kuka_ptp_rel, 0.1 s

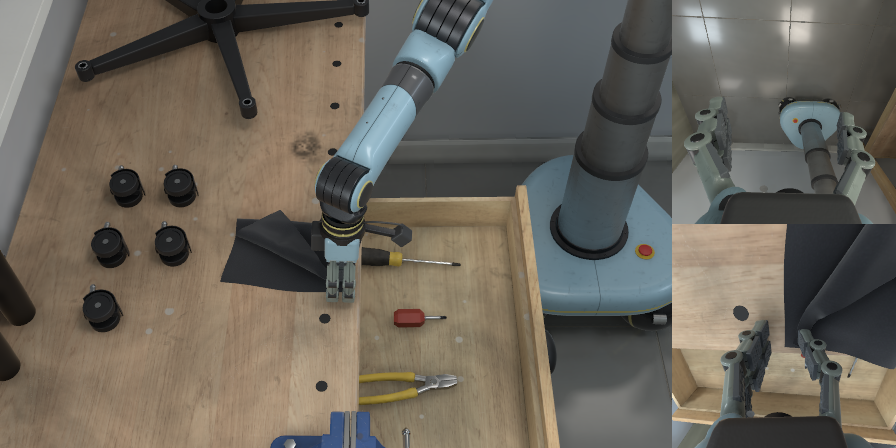R joints 61 31 18 14 -74 60, 589 -590 176, 11 -7 -99, -99 -1 -11, 32. L joints 53 0 63 0 -115 0, 615 241 289, 0 0 -100, 0 -100 0, 104. Torso joints 515. Camera 1361 -504 1362, -60 -7 -80, -3 100 -6

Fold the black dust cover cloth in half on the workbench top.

R: PTP_REL {A1 3.74, A2 0.25, A3 -4.43, A4 -1.26, A5 -0.63, A6 -0.69}
R: GRIP(38.2)
L: PTP_REL {A1 0.09, A2 -0.04, A3 -0.24, A4 -0.04, A5 0.11, A6 0.01}
